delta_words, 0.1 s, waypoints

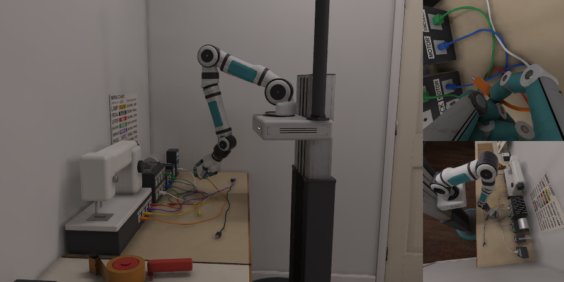R -51 471 1830, -50 76 42, 10 53 -84, 23, tips 0 25 113, 8 -4 133, -16 -18 81, -5 8 132, -27 -9 147. Base. Camera 561, 0 15 99, 100 0 0

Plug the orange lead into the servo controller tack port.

R left 39 down 5 near 27 ccw 14 close 4t500503495i494505495m504502512r505495495l500500500 B500500500
